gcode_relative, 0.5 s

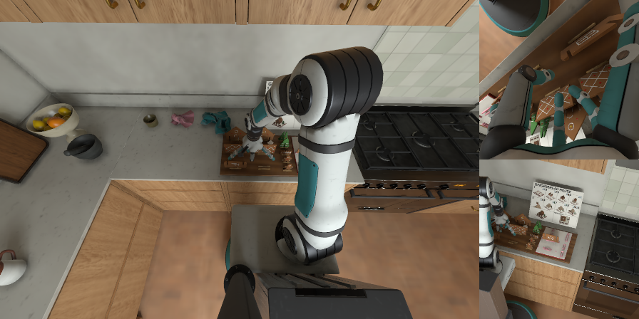R 476 132 129, 1 0 -100, 100 0 1, 36, tips 0 -26 147, 113 -37 129, 15 21 146, -15 21 146, -113 -37 129. Camera 10 189 850, 51 1 -86, 1 -100 0

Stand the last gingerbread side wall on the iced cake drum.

G91 G1 X-17.4 Y79.4 Z-19.4 A-0.6 B0.3 C-0.1 S35.9
